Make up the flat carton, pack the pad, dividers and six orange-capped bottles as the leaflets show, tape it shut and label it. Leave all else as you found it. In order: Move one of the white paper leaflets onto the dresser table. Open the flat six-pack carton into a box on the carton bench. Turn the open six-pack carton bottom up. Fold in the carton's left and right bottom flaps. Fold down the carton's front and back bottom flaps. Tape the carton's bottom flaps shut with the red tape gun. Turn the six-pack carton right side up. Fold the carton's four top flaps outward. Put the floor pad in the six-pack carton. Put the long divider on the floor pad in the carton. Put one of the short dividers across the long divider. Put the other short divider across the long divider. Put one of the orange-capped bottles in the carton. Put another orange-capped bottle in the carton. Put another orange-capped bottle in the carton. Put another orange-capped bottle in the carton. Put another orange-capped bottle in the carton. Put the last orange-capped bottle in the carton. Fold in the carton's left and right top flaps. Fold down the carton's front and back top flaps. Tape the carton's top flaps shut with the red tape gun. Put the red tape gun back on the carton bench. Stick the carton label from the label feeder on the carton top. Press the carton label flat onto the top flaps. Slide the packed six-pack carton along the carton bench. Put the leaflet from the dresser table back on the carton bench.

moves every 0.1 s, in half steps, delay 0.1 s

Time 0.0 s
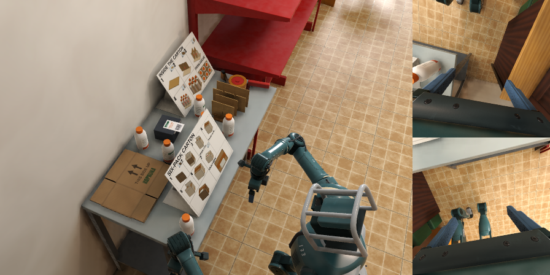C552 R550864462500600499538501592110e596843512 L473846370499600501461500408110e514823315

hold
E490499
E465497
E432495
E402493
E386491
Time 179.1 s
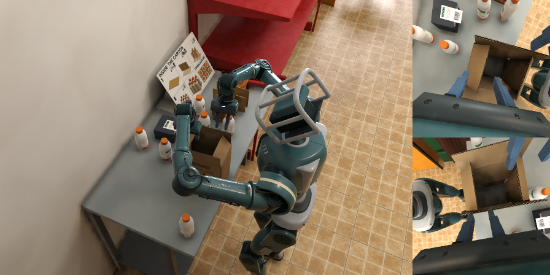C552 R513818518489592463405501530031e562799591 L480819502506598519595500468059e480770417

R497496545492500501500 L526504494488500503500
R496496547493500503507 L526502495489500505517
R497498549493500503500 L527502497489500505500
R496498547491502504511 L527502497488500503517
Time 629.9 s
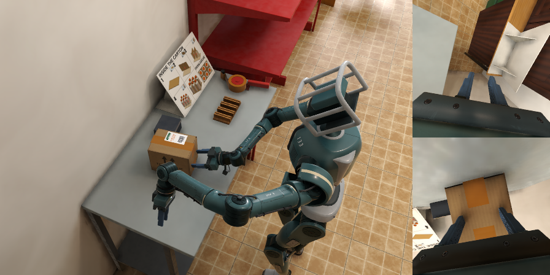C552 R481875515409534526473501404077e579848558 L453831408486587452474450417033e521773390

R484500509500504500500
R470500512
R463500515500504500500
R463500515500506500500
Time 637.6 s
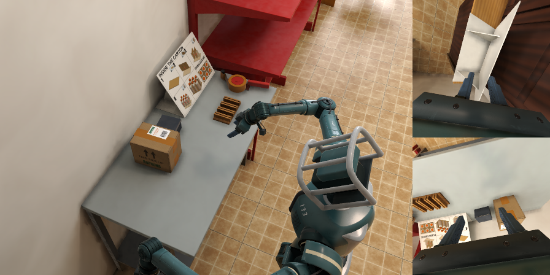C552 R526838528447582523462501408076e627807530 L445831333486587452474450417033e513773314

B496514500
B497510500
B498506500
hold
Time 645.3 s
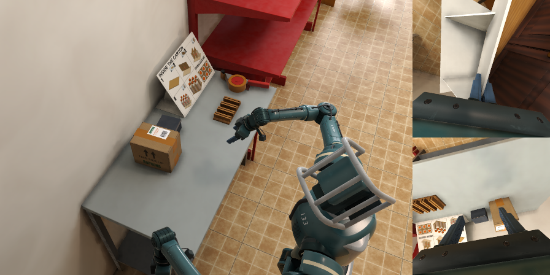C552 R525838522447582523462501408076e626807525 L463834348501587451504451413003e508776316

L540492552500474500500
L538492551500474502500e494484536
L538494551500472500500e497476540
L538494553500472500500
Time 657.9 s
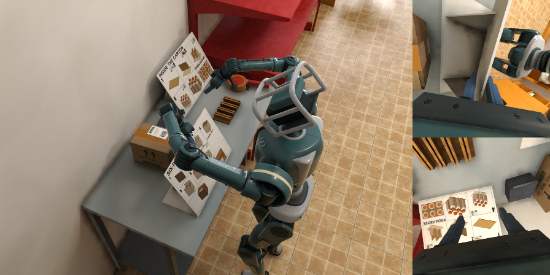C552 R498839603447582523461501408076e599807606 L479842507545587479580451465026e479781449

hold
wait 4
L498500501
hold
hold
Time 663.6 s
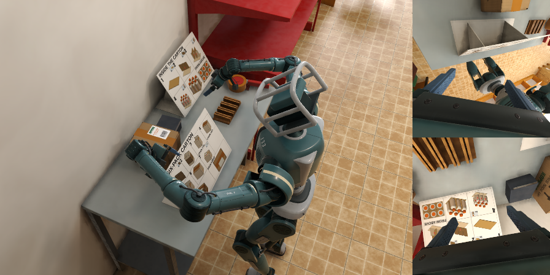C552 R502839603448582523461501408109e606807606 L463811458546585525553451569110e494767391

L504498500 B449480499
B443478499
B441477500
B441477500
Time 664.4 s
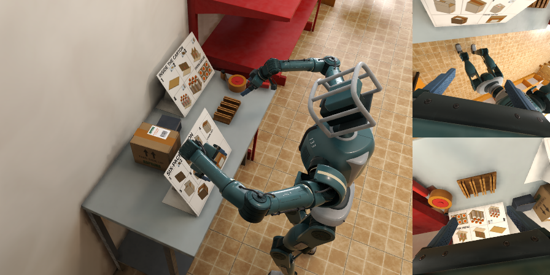C552 R552838603447582523461501408109e654807605 L512811457545586525554452569110e541767390

B484494500
hold
hold
hold
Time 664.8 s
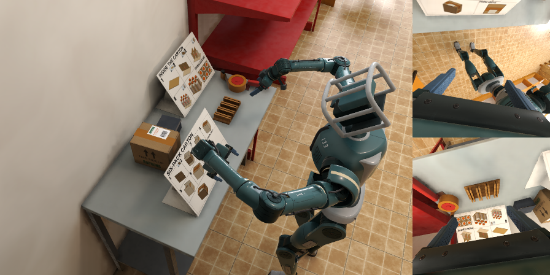C552 R558838602447582523461501408109e659807605 L519811457545586525554452569110e546767390

hold
hold
hold
hold
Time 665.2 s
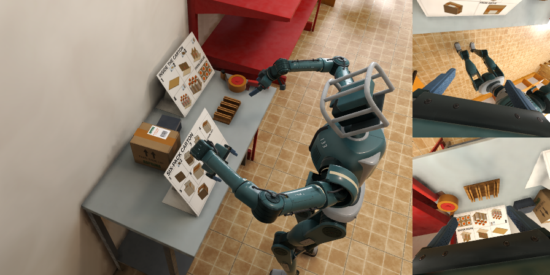C552 R557838602447582523461501408109e658807605 L518811457545586525554451569110e545767390

hold
hold
hold
hold
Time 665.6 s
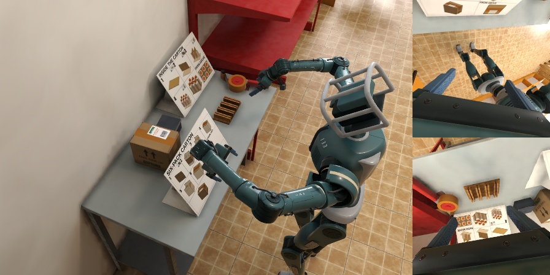C552 R557838602447582523461501408109e658807605 L518811457545586525554451569110e545767390

hold
hold
hold
hold
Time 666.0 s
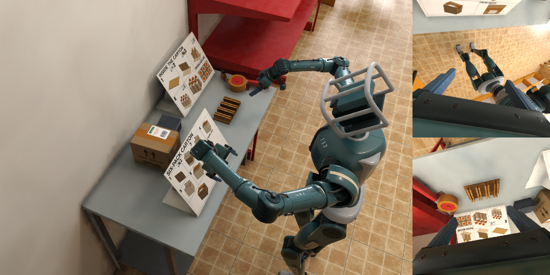C552 R557839602447582523461501408109e658807605 L518811457546586525554451569110e545767390

done
